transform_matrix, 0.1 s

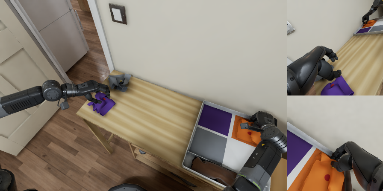R 727 -409 871, 28 1 -96, 96 2 28, 0, tips 15 37 124, 24 51 125, 6 52 125, -10 43 56, -22 42 51. L 462 285 992, 24 -33 -91, -81 45 -38, 37, tips 15 -21 124, 24 -72 126, 6 -73 125, -10 -41 66, -21 -39 60. Base. Camera 182 -123 1613, 50 31 -81, 47 -88 -5
right matrix: -0.021 0.960 0.278 0.727 1.000 0.019 0.011 -0.409 0.005 0.278 -0.961 0.871; gripper: 0.000; thumb: 0.015 0.037 0.124; index: 0.024 0.051 0.125; middle: 0.006 0.052 0.125; ring: -0.010 0.043 0.056; little: -0.022 0.042 0.051
left matrix: -0.532 -0.811 0.242 0.462 -0.832 0.448 -0.328 0.285 0.158 -0.376 -0.913 0.992; gripper: 0.037; thumb: 0.015 -0.021 0.124; index: 0.024 -0.072 0.126; middle: 0.006 -0.073 0.125; ring: -0.010 -0.041 0.066; little: -0.021 -0.039 0.060
base: 0.000 0.000 0.000

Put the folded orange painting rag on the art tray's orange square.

right matrix: -0.012 0.960 0.278 0.727 1.000 0.011 0.007 -0.409 0.004 0.278 -0.961 0.872; gripper: 0.012; thumb: 0.016 0.031 0.124; index: 0.024 0.063 0.125; middle: 0.006 0.064 0.125; ring: -0.010 0.041 0.064; little: -0.021 0.040 0.058
left matrix: -0.532 -0.811 0.242 0.462 -0.832 0.448 -0.328 0.285 0.158 -0.376 -0.913 0.993; index: 0.024 -0.073 0.126; ring: -0.010 -0.041 0.065
